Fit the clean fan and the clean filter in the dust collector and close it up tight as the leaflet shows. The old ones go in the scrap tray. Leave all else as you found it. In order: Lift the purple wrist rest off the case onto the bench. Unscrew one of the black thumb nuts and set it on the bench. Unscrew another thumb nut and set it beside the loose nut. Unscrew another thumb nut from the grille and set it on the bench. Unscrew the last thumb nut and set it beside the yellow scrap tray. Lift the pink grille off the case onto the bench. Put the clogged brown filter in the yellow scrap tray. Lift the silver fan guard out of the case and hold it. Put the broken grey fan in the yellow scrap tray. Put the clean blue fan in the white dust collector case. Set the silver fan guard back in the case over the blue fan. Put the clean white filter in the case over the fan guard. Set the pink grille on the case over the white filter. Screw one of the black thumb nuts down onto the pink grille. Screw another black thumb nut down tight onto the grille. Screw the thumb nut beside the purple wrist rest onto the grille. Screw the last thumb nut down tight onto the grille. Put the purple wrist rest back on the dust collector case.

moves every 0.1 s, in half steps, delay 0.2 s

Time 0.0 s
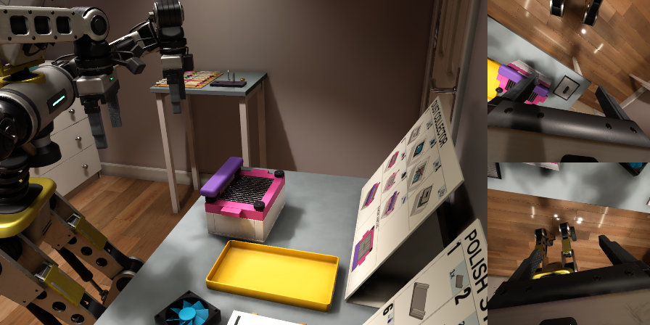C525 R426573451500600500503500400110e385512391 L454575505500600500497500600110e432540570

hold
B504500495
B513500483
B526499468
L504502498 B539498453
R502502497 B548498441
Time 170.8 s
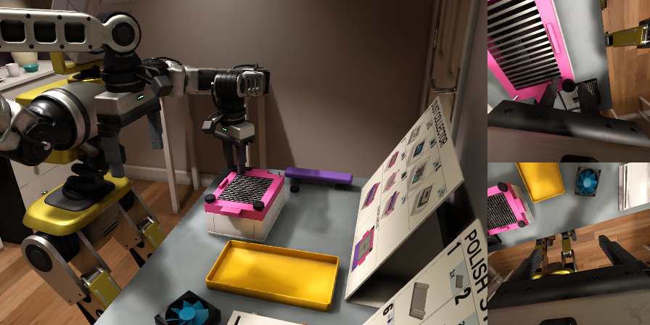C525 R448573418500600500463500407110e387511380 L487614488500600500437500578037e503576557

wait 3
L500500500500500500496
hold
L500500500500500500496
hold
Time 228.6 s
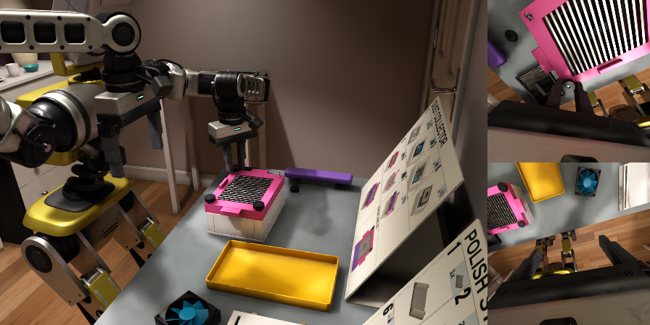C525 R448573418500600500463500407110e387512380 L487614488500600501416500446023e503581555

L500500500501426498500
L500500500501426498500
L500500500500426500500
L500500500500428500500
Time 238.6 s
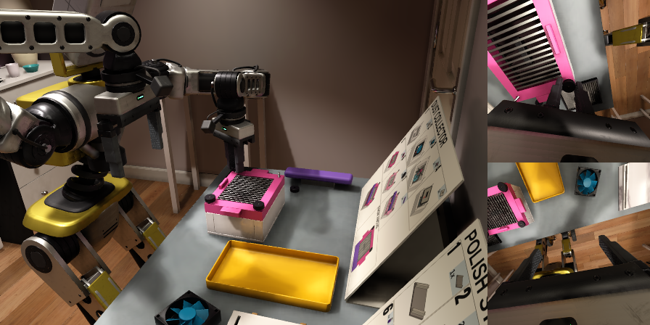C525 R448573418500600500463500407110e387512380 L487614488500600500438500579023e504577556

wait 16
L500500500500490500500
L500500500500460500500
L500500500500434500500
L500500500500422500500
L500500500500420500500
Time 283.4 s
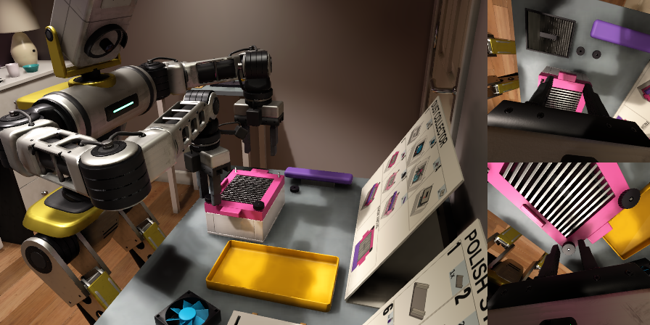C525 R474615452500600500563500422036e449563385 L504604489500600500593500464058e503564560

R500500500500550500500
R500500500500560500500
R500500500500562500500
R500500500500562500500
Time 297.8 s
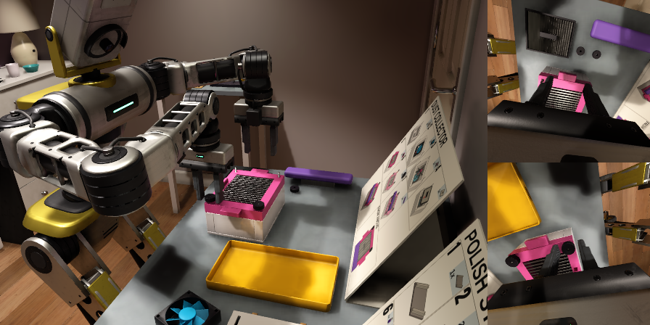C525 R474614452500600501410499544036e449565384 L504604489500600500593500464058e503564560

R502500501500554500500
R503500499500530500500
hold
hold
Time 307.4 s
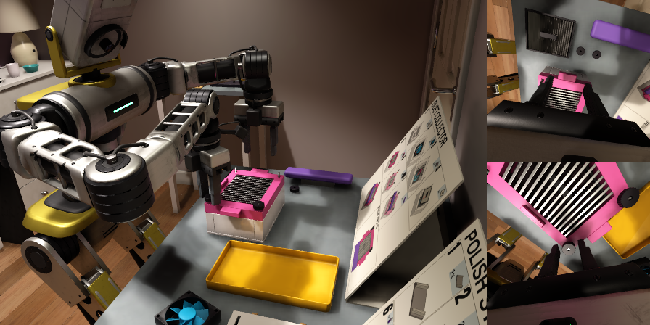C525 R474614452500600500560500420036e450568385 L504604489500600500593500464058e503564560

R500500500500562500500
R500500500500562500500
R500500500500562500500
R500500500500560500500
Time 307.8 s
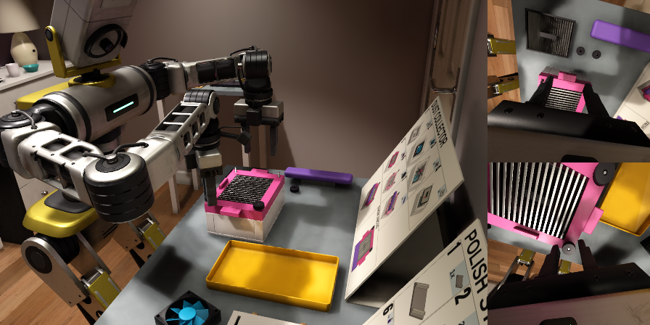C525 R474614452500600500519500402036e450568385 L504604489500600500593500464058e503564560

R500500500500560500500
R498500499500562500500
R498500499500562500500
R500500500500562500500
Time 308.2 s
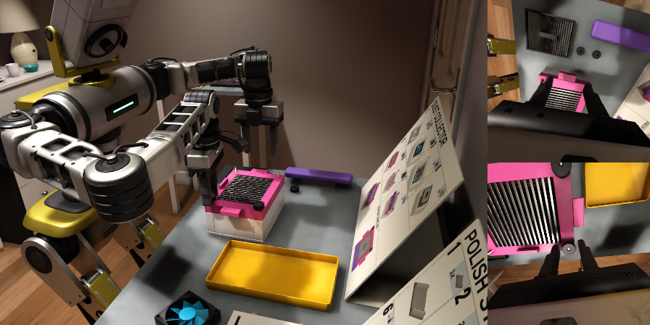C525 R474614452499600500473500404036e450568385 L504604489500600500593500464058e503564560

R500500500500560500500
R500500500500560500500
R500500500500562500500
R500500500500562500500
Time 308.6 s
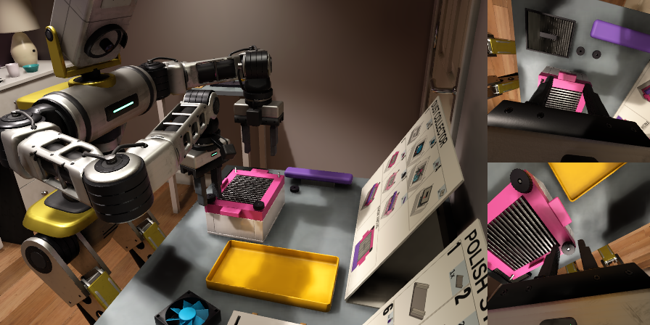C525 R474614452499600500433500426036e449568385 L504604489500600500593500464058e503564560

R500500500500562500500
R500500500500560500500
R502500501500560500500
R502500501500562500500
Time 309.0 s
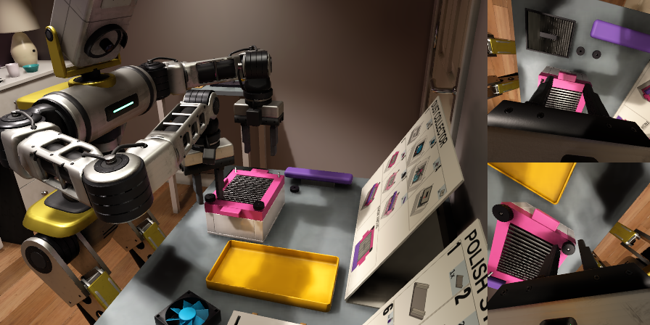C525 R474614452499600500406500465036e449568385 L504604489500600500593500464058e503564560

R499500502500562500500
R499500502500560500500
R500500500500560500500
R501500498500562500500
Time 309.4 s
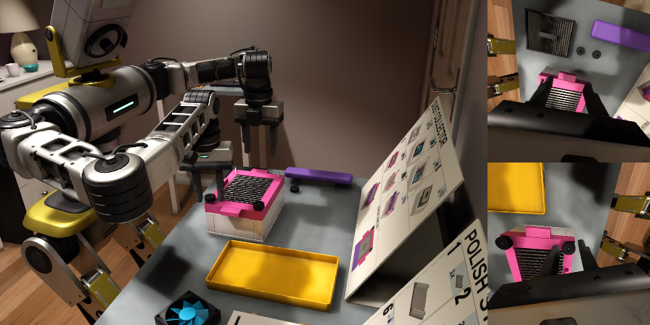C525 R474614452500600501401499510036e449568385 L504604489500600500593500464058e503564560

R500500500500562500500
R500500500500562500500
R500500500500560500500
R500500500500554500500
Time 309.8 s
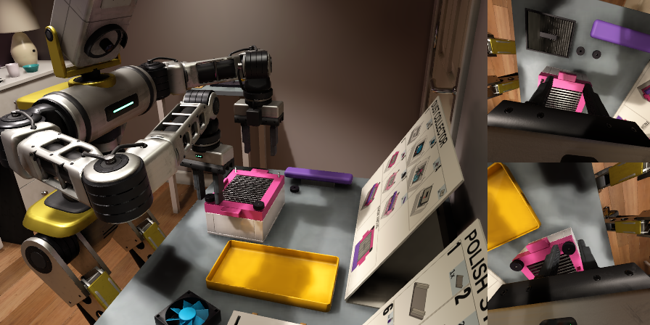C525 R474614452500600501416499554036e449568385 L504604489500600500593500464058e503564560

R500500500500534500500
hold
hold
hold
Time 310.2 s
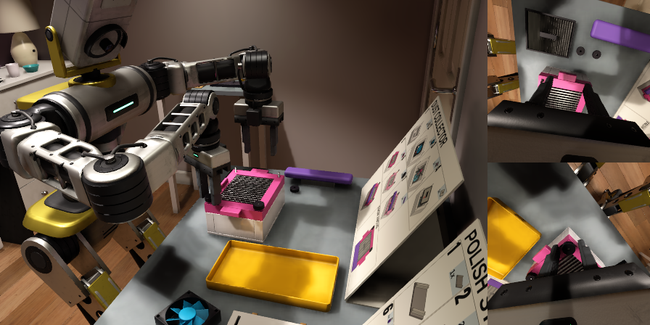C525 R474614452500600501437499578036e449568384 L504604489500600500593500464058e503564560

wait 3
R499500502500500500496
hold
R500500500500500500496
hold
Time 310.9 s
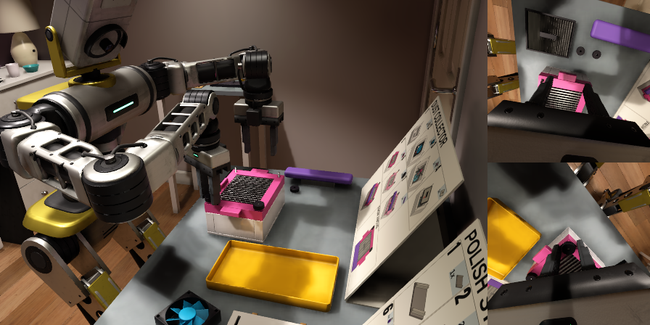C525 R474614452500600501437499578032e449568384 L504604489500600500593500464058e503564560

R500500500500500500496
hold
R500500500500500500496
hold
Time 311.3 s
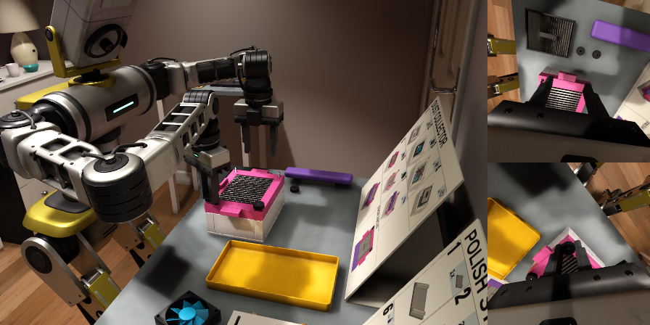C525 R474614452500600501437499578023e449568385 L504604489500600500593500464058e503564560

R500500500500500500496
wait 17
R500500500500492500500
R500500500500464500500
R500500500500434500500
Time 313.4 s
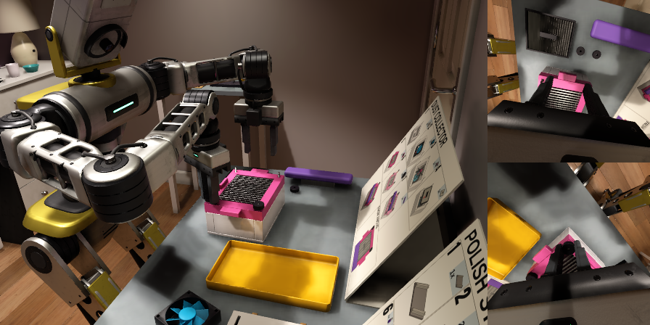C525 R474614452500600501437499577022e449568384 L504604489500600500593500464058e503564560

R500500500500422500500
R500500500500422500500
R500500500500422500500
R500500500500420500500
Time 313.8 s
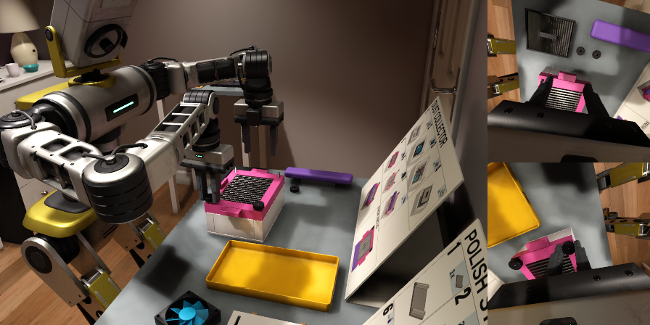C525 R474614452500600501408499539022e449568385 L504604489500600500593500464058e503564560

R500500500501420498500
R500500500501420498500
R500500500500420500500
R500500500500422500500
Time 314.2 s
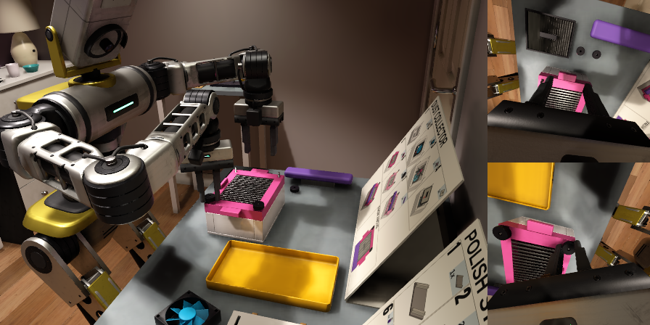C525 R474614452500600501402500481022e449568385 L504604489500600500593500464058e503564560

R500500500500422500500
R500500500500420500500
R500500500500420500500
R500500500500422500500
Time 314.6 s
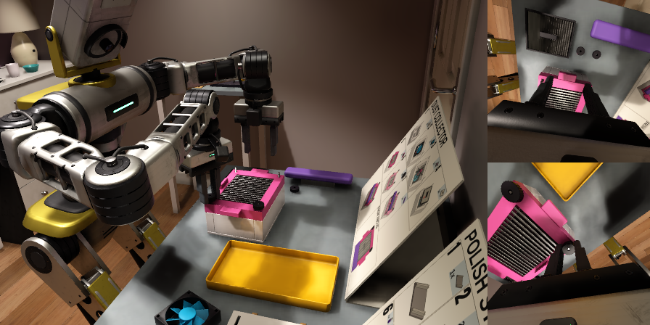C525 R474614452499600500430500429022e449569385 L504604489500600500593500464058e503564560

R500500500500422500500
R500500500500420500500
R500500500500420500500
R500500500500420500500
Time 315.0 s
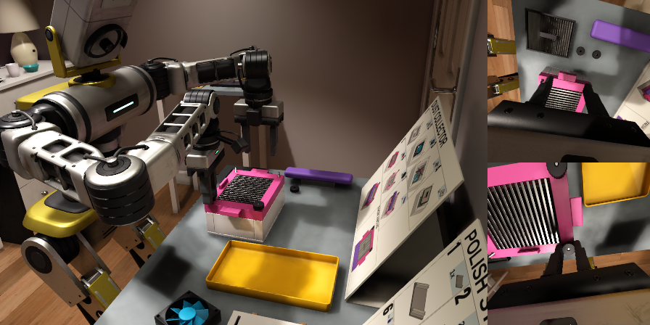C525 R474614452499600500482500402022e450569385 L504604489500600500593500464058e503564560

R500500500500420500500
R500500500500422500500
R500500500500430500500
R500500500500456500500
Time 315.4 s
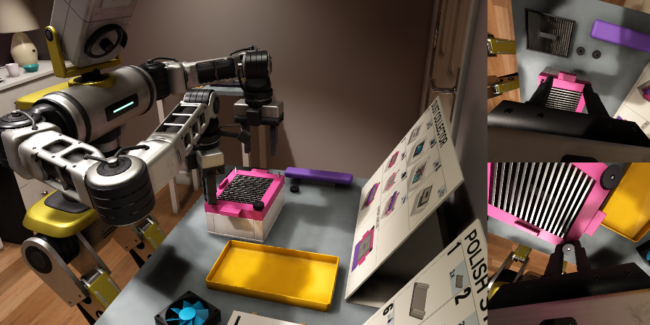C525 R474614452499600499541500409022e450569385 L504604489500600500593500464058e503564560

hold
hold
R500500500500500500500
hold
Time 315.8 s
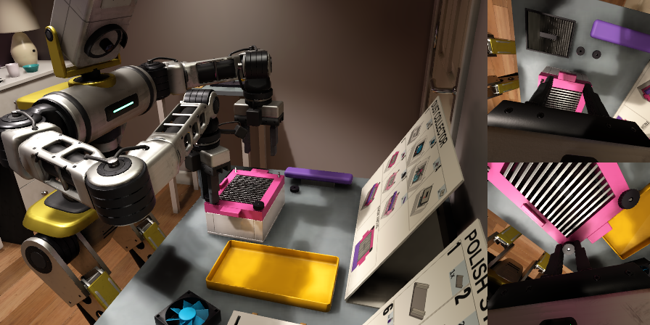C525 R474614452500600499563500423022e450569385 L504604489500600500593500464058e503564560

hold
R498498499
hold
R500500500
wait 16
R500500500500500500515
R500500500500500500514
hold
hold
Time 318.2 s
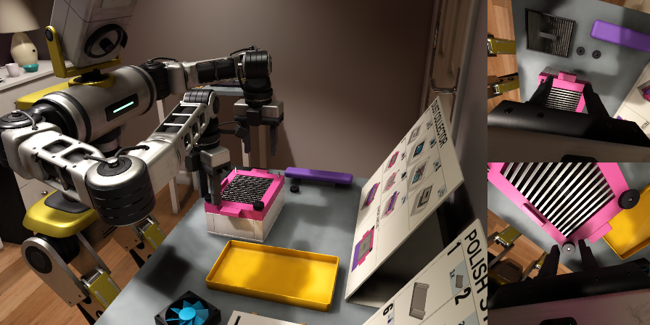C525 R474614452500600499563500423037e450569385 L504604489500600500593500464058e503564560

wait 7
R500500500500514500500
R500500500500538500500
R500500500500556500500
R500500500500562500500
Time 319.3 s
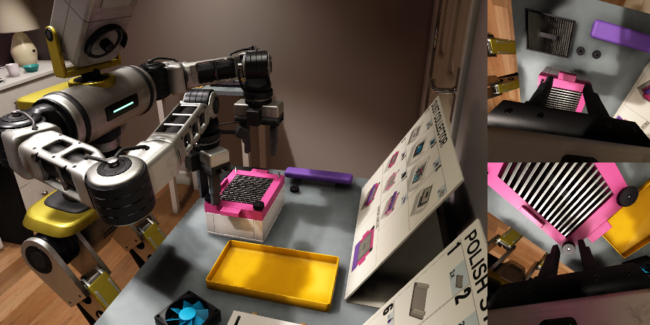C525 R474614452500600499557500418036e450569385 L504604489500600500593500464058e503564560

R500500500500562500500
R500500500500560500500
R500500500500560500500
R500500500500562500500
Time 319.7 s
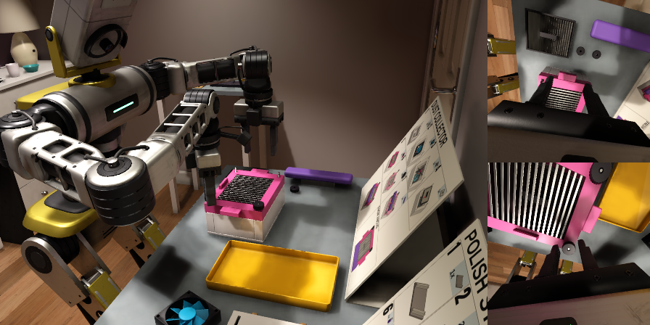C525 R474614452499600500515500401036e450569385 L504604489500600500593500464058e503564560

R500500500500562500500
R500500500500562500500
R500500500500562500500
R500500500500560500500
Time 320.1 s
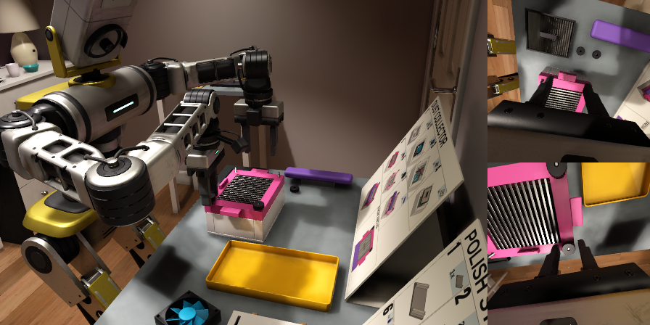C525 R474614452499600500469499405036e450569385 L504604489500600500593500464058e503564560

R500500500500560500500
R500500500500562500500
R500500500500562500500
R500500500500560500500
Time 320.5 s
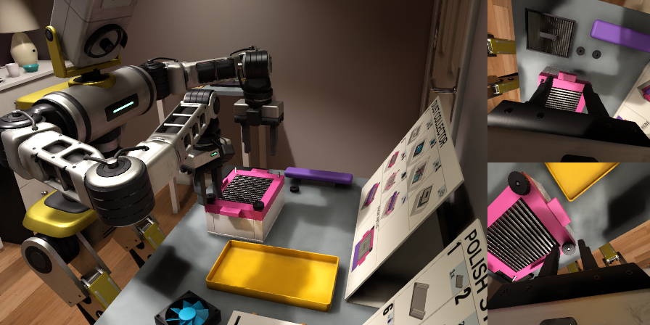C525 R474614452499600500429499429036e450570385 L504604489500600500593500464058e503564560

R500500500500560500500
R500500500500562500500
R499500502500562500500
R499500502500562500500
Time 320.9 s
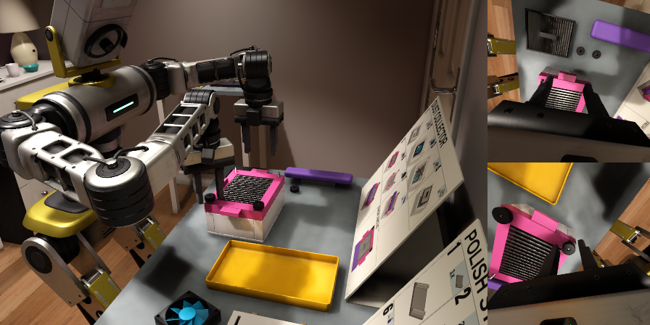C525 R474614452499600500405499468036e449570385 L504604489500600500593500464058e503564560

R500500500500560500500
R500500500500560500500
R502500501500562500500
R502500501500562500500
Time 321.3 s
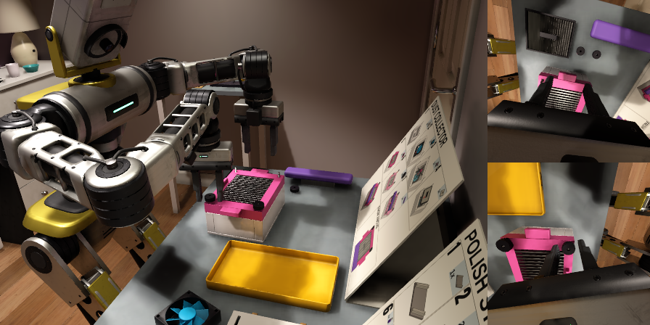C525 R474614452499600501401499514036e449570385 L504604489500600500593500464058e503564560

R500500500500560500500
R500500500500560500500
R500500500500562500500
R500500500500548500500
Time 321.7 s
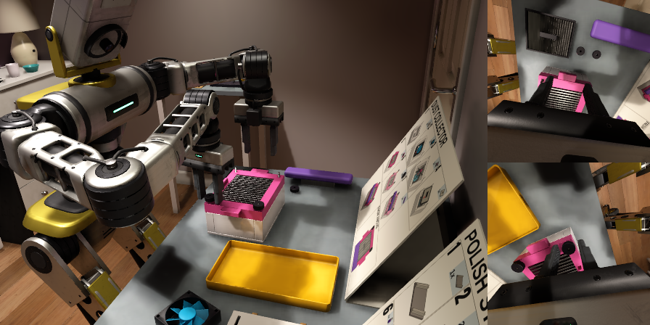C525 R474614452500600501418499557036e449570385 L504604489500600500593500464058e503564560

R500500500498522499500
hold
R497500501500500500500
R498500499
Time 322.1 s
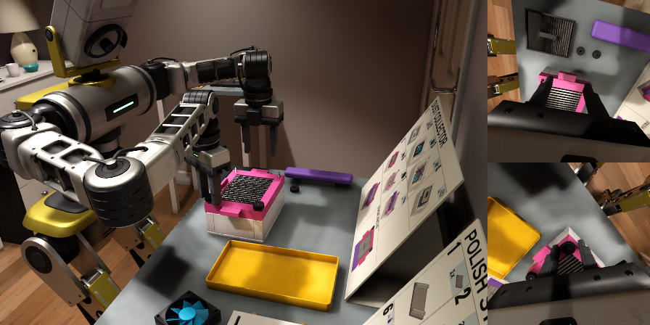C525 R474614452500600501437500577036e449570385 L504604489500600500593500464058e503564560

hold
hold
hold
R500500500500500500496
hold
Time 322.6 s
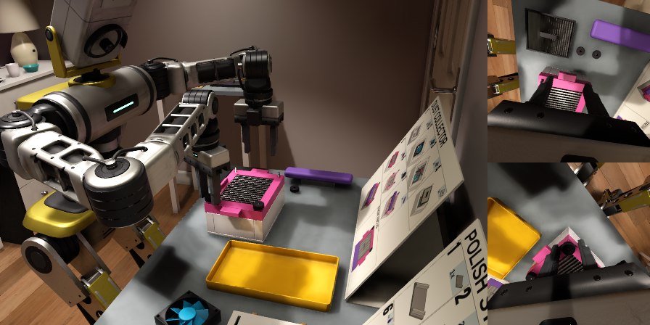C525 R474614452500600501437499577036e449570385 L504604489500600500593500464058e503564560

R500500500500500500496
R500500500500500500496
R500500500500500500496
R500500500500500500496
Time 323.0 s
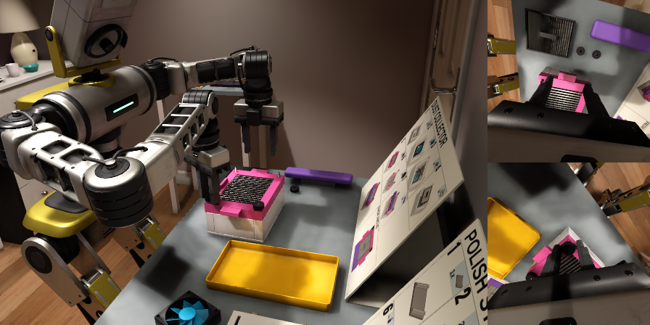C525 R474614452500600501437499577027e449570385 L504604489500600500593500464058e503564560

R500500500500500500496
R500500500500500500496
R499500502500500500496
hold
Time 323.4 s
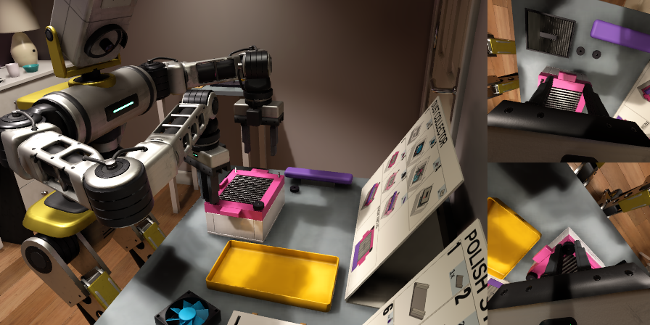C525 R474614452500600501437500577022e449570385 L504604489500600500593500464058e503564560

R499500502500500500496
R500500500
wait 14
R500500500500482500500
R500500500500450500500
R500500500500428500500
R500500500500422500500
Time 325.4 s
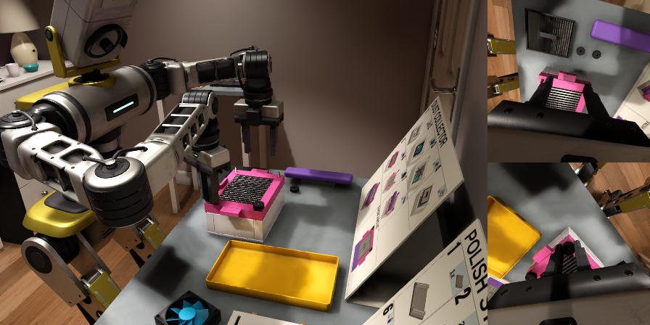C525 R474614452500600501433500574022e449570385 L504604489500600500593500464058e503564560

R500500500500420500500
R500500500500420500500
R500500500500422500500
R500500500500422500500
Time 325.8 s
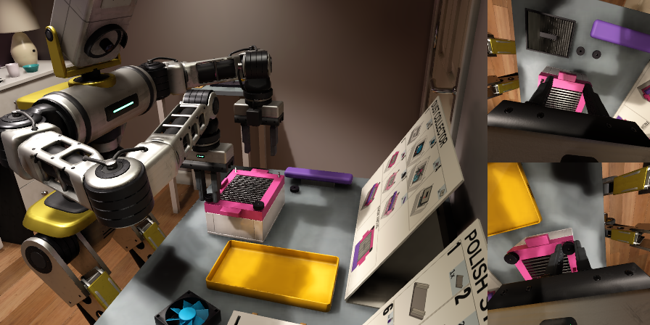C525 R474614452500600501406500534022e449570385 L504604489500600500593500464058e503564560

R500500500500420500500
R500500500500420500500
R500500500500420500500
R500500500500420500500
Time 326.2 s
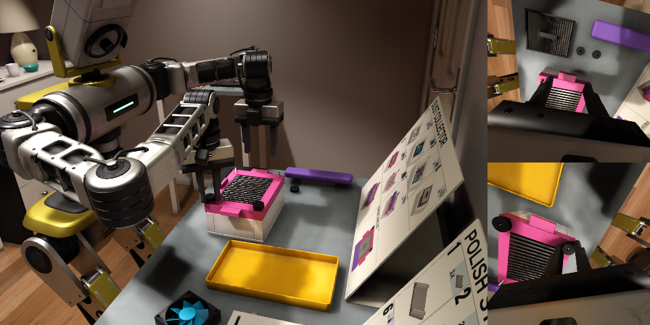C525 R474614452499600500405500468022e449570385 L504604489500600500593500464058e503564560

R500500500500422500500
R500500500500422500500
R500500500500420500500
R500500500500420500500
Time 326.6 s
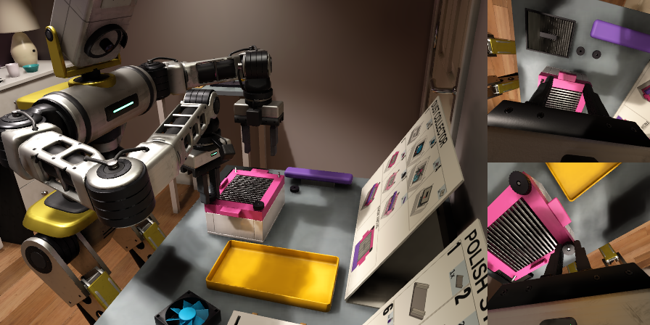C525 R474614452499600500440500420022e450570385 L504604489500600500593500464058e503564560

R500500500500420500500
R500500500500422500500
R500500500500422500500
R500500500500420500500
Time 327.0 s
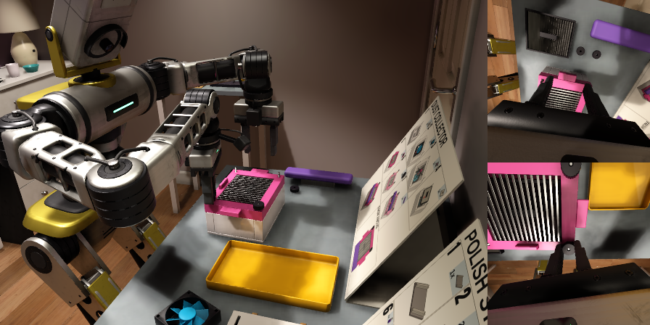C525 R474614452499600500496499400022e450570385 L504604489500600500593500464058e503564560

R500500500500420500500
R500500500500438500500
R500500500500470500500
hold
